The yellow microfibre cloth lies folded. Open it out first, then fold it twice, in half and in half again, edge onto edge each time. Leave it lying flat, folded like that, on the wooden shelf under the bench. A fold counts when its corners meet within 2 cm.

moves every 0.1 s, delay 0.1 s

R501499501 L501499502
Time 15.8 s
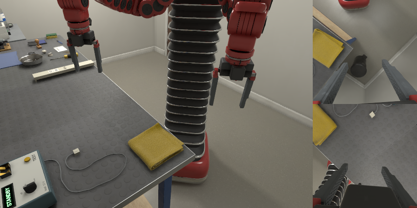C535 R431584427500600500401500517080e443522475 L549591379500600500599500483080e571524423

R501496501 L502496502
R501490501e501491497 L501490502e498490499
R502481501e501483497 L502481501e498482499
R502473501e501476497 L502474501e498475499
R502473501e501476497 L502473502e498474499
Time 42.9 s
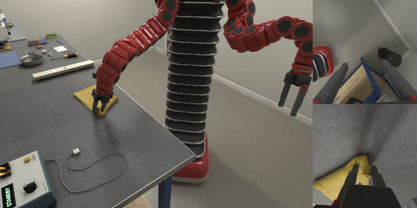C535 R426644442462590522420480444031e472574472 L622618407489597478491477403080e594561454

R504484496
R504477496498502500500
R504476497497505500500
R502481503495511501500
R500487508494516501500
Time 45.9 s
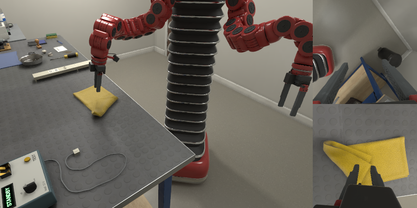C535 R422627465476597502456488589027e449567512 L622618407489597478491477403080e594561454

R497495512491520501500e499501518
R498495510492516501500e499499516
R499496509494512500500
R499498505497507500500
hold
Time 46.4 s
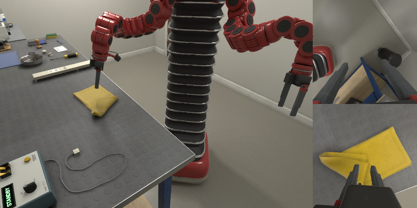C535 R421625470474597496483499598027e449567520 L622618407489597478491477403080e594561454

R500499501500501500500
hold
hold
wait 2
R497508498
R492517494499499501500
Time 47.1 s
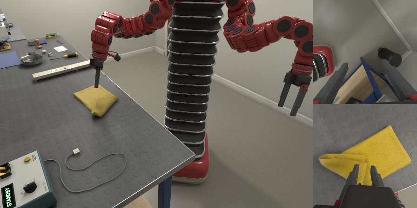C535 R421625470474597496486500599027e449567520 L622618407489597478491477403080e594561454

R486530490499499503500
R483536488499498504500e510525487
R484536489499499505500e511526486
R489532492e509521489
R493525496
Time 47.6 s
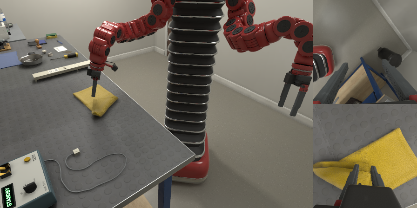C535 R416637466472596495484500599027e451574516 L622618407489597478491477403080e594561454

R498518499500499501494
R499511500
R501506500500499501492
R501502499500500501492
R501500498
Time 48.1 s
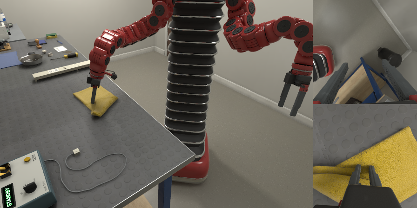C535 R414646465470595495484500599019e453578514 L622618407489597478491477403080e594561454

R501500499500500500495
R501500498
R501500499500500500497
hold
R501500499
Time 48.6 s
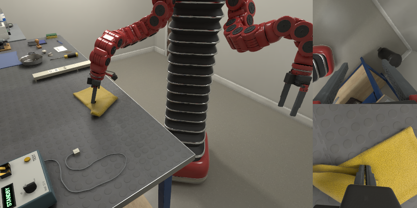C535 R414646464469595495484500599003e453579513 L622618407489597478491477403080e594561454

R501499499
R503494498
R505488498
R509480497
R513474497499499499500
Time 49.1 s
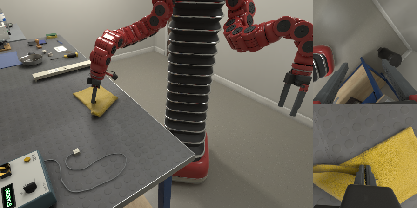C535 R415644463469595495484500599003e453578513 L622618407489597478491477403080e594561454

R520474494499497499500
R528478490498493498500
R538485484497489496500e502490500
R544490480496486495500e503491501
R542494482496486495500e504495500
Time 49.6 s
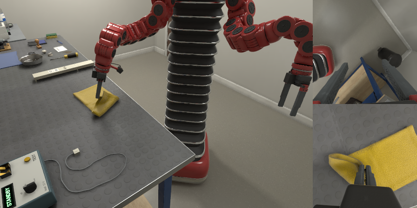C535 R424635459471595491477502597003e454575513 L622618407490597478491477403080e594561454

R534496486497488496500
R521497491498492497500
hold
hold
hold
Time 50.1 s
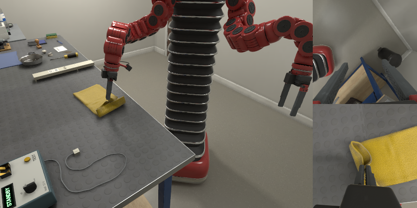C535 R437633453478596483463508592003e456574513 L622618407489597478491477403080e594561454

hold
hold
hold
hold
hold
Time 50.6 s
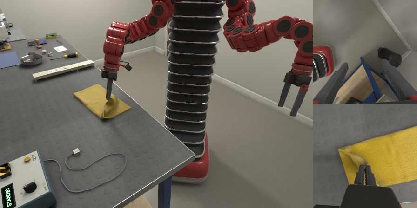C535 R437633453479596483463508592003e456574513 L622618407489597478491477403080e594561454

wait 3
R498498499500497501500
R495497497500493502500
R491496493500486503500
R487495491500482504500
R485494489501478505500
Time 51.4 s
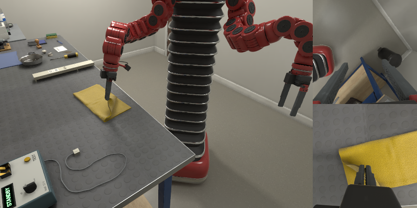C535 R436633452478596482456507590003e455573513 L622618407489597478491477403080e594561454

R485494489501478505500e496500495
R485494489501477505500
R485494488501478505500
R485493488501478505500
R486493488501478505500e496501491
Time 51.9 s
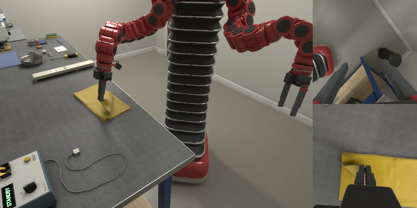C535 R429631447479595477429501570003e452572511 L622618407489597478491477403080e594561454

R486494489501477505500
R486496490501477505500
R485497487501478507500
R486499483501479508500
R486501479501480510500
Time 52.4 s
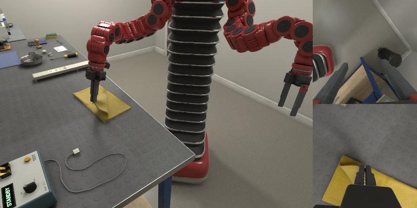C535 R423630441481594472410494543003e450571508 L622618407489597478491477403080e594561454

R486503476501480511500
R487505475500481512500
R486506474500481513500
R486506474500481513500
R486506474500481513500
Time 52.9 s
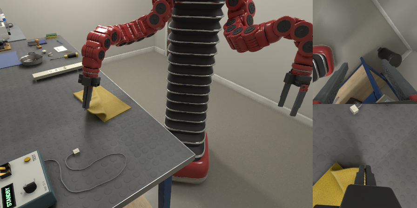C535 R416631430476591467403480514003e451572500 L622618407489597478491477403080e594562454

R487506474500481512500
R488507473500481512500
R491509471500483512500
R495514470500485511500
R499517468500487511500
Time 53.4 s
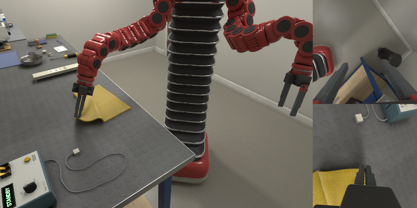C535 R410636417471586459409462485003e456575487 L622618407490597478491477403080e594562454

R502518467500488510510
R502517471500491508505
R503514478500493506512
R502508487500496504500
R502503494500498503520
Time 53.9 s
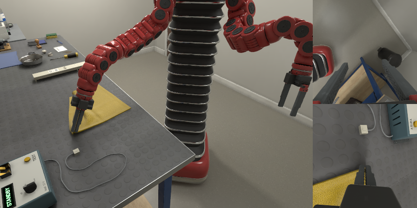C535 R410643405468583455417453472003e461576476 L622618407489597478491477403080e594561454

R501498500
R501494502
R501486503
R502478505499501499500
R500475511499504498500
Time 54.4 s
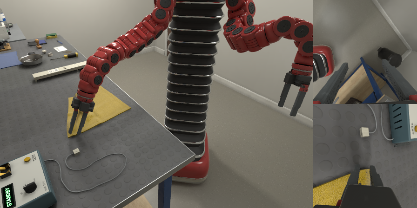C535 R410643404466583455418450470023e462576475 L622618407489597478491477403080e594562454

R496478520498508497500
R491485530497513495500
R487490538496517493505
R485494544496520491500
R484495545496521491500
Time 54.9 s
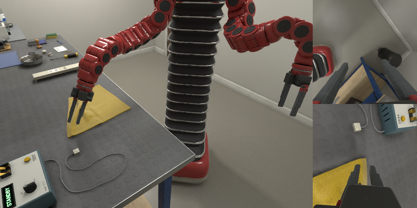C535 R408635413464583457413454483023e457575486 L622618407489597478491477403080e594562454

R484495545496521491500
R484495544496521491500
R485494544496521491500
R484495545497521491500
R485494544496520491500e489502527
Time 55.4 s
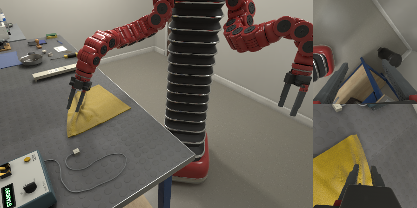C535 R402633432463585463407466514028e451574501 L622618407489597478491477403080e594562454

R485494544496520491500e490503526
R484494545496521491500
R484493544496521491500
R485495545497521491500
R486494544496520491500
